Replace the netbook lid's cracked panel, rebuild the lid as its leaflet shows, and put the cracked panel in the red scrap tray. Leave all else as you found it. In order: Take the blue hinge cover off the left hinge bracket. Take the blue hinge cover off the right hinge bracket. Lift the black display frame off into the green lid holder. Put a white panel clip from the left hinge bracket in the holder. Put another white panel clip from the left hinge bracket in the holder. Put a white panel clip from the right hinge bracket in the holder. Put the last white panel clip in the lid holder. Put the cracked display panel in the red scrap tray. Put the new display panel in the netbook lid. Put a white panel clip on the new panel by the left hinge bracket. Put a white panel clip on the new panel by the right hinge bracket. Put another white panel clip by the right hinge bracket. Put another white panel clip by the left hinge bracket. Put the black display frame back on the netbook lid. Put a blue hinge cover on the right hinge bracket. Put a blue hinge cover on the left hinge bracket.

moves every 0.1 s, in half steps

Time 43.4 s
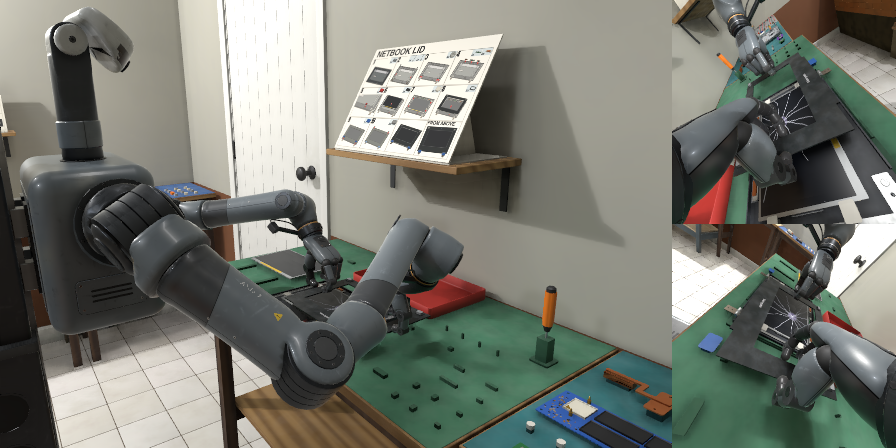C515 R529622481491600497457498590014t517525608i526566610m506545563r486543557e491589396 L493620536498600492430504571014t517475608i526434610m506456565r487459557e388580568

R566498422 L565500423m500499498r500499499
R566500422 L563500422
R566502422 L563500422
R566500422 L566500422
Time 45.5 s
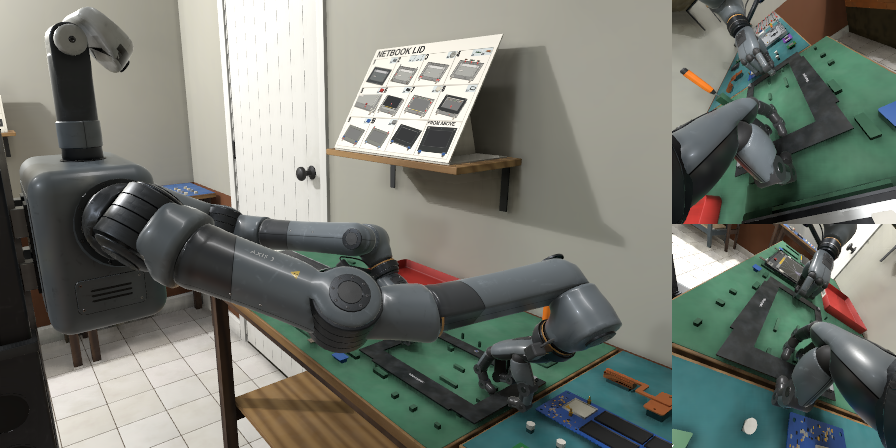C515 R569630433490599497457498590014t517525608i526566610m506545563r486543557e502572401 L533628488497600492430504571014t517475608i526434610m506455564r486458557e433579533

Rt500499500i500501500 Li500499500
Rt500498500i500502500 Lt500502500i500498500
Rt500497500i500503500 Lt500503500i500497500
R500498500t500496500i500504500 L500496500t500503500i500496500m500500501
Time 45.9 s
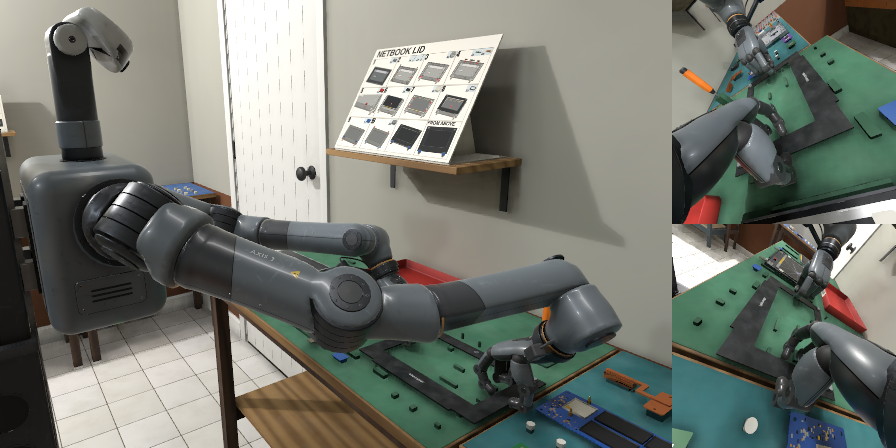C515 R569630433490599497457498590017t517523608i526567610m506545563r486543557e502572401 L533629488497600492430504571017t517477608i526432610m506455564r486458557e433579533

R499478502500504500500t500495500i500507500m500499504r500499504 L499478502t500505500i501494500m500501505r500501505e501488513
R493458510500508500500m500500506r500499505 L494460505500498500500t500503500i500495499m500502507r500502506
R471456533501512498500i500503499m500500506r500499505 L480456518500484500500i500497499m500501508r500502508
R448468559501516498500m500500506r500499505 L462464532503472500500m500500506
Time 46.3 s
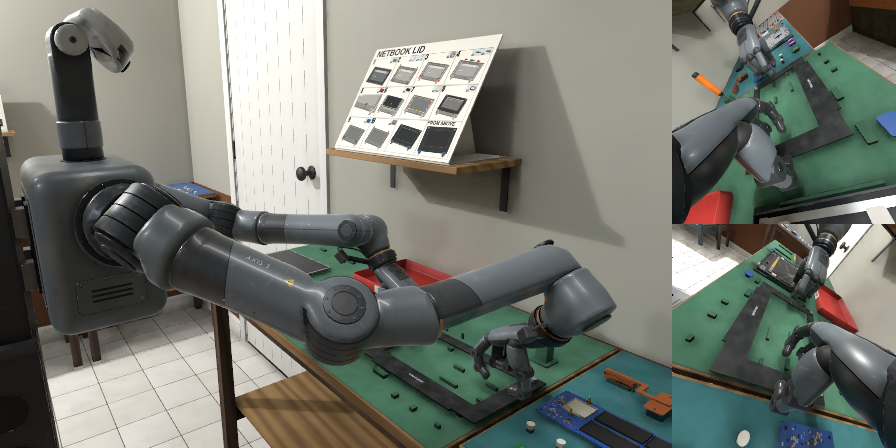C515 R566624437490600498462498593024t517519608i526574610m506545569r487541561e499575394 L531622490498600492426504567023t517481608i526426609m506457570r487460562e431577538

R434482575501518498500t500500499m500500505r500499505 L451480544503466500500m500499504r500500504
R429494582501520498500m500499505e462536458 L449494547500464500500
R428500583501520498500 L448502549500466500500
R429500582501518498500 L449502547502466501500m500500501
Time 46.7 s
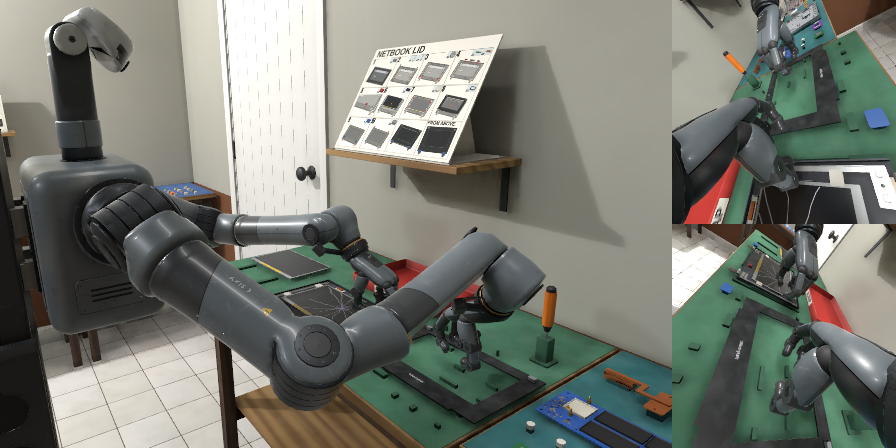C515 R552621454493600499476500597024t517519607i526573609m506544575r487540566e491583384 L520619500501600493411504545023t517481608i526426609m506456574r487460566e417583550

R429500582504518498500 L449502547502466501500
R429500582502518497500 L448500549502466501500
R429502582501518498500 L448500549502466501500
R429500582501518498500 L449502547503466500500
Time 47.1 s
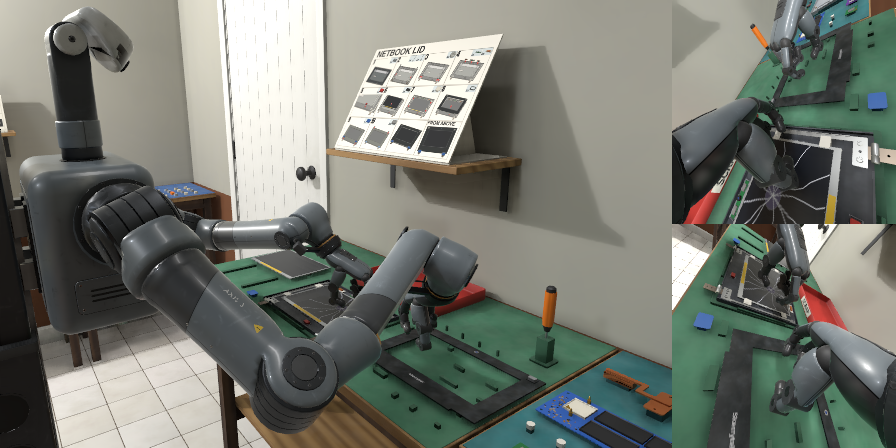C515 R536621472495600500490499599023t517519607i526573609m506543575r487540566e486589384 L509619511502600494402503520023t517481608i526426609m506456575r487460566e403588556

R429500582501518498500 L451502548504466501500
R429500582502518497500 L451500548503466502500
R430500583502518497500 L449500547502466501500
R430500583501520498500 L448502549502466501500
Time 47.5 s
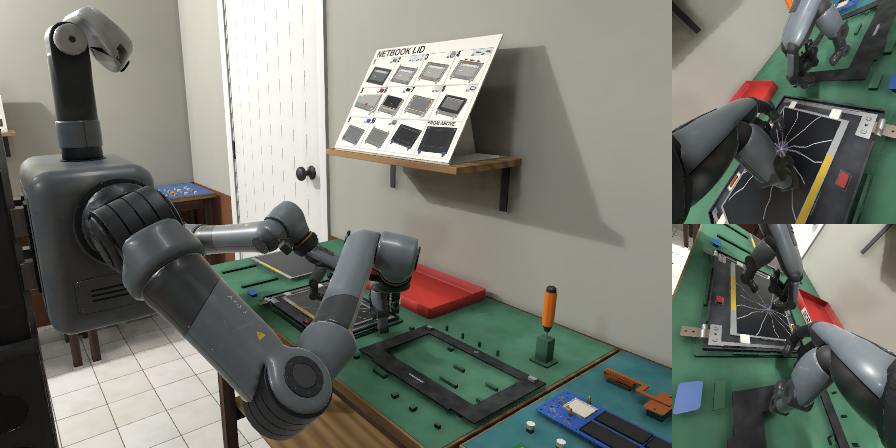C515 R521622491497600501504499600023t517519607i526573609m506543575r487540566e484595389 L497619521503600497400503494023t517481608i526426609m506456575r487460566e391592559

R429500582501520498500 L449500550502466501500
R430500580501518498500 L449500547502466501500
R432500577501516496500 L449500547503464502500
R436500572501516496500 L449502547503464502500e457500506
